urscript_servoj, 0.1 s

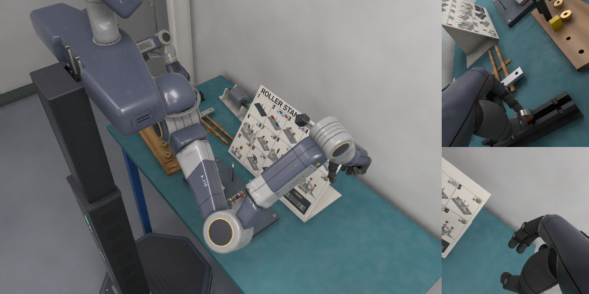R joints 96 70 -49 95 78 -94 -13, 370 -518 368, 0 0 -100, 100 0 0, 37, tips 15 21 124, 24 73 125, 6 73 125, -10 41 66, -22 39 60. L joints 73 48 -75 68 84 -94 -102, 406 340 77, 0 -4 -100, 3 100 -4, 0, tips 15 -35 125, 16 -56 126, 7 -43 70, -10 -40 62, -21 -39 57. Torso joints 735. Base. Camera -266 -852 1130, 42 56 -71, 80 -61 0
servoj([1.6832, 1.2140, -0.8577, 1.6550, 1.3613, -1.6409, -0.2343]) # right
rq_move(157) # right
set_thumb([0.015, 0.021, 0.124]) # right
set_index([0.024, 0.073, 0.125]) # right
set_middle([0.006, 0.073, 0.125]) # right
set_ring([-0.010, 0.041, 0.066]) # right
set_little([-0.022, 0.039, 0.060]) # right
servoj([1.2770, 0.8310, -1.3019, 1.1792, 1.4674, -1.6387, -1.7746]) # left
rq_move(255) # left
set_thumb([0.015, -0.035, 0.125]) # left
set_index([0.016, -0.056, 0.126]) # left
set_middle([0.007, -0.043, 0.070]) # left
set_ring([-0.010, -0.040, 0.062]) # left
set_little([-0.021, -0.039, 0.057]) # left
set_torso([0.735])
set_base([0.000, 0.000, 0.0000])

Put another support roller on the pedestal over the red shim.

servoj([1.6842, 1.2136, -0.8572, 1.6546, 1.3619, -1.6412, -0.2355]) # right
rq_move(156) # right
set_middle([0.007, 0.072, 0.125]) # right
set_little([-0.021, 0.039, 0.060]) # right
servoj([1.2984, 0.8048, -1.3143, 1.2458, 1.4496, -1.6380, -1.7298]) # left
set_thumb([0.017, -0.046, 0.121]) # left
set_index([0.018, -0.044, 0.123]) # left
set_middle([0.007, -0.043, 0.068]) # left
set_ring([-0.010, -0.041, 0.060]) # left
set_little([-0.021, -0.040, 0.055]) # left
set_base([0.000, 0.000, -0.0002])
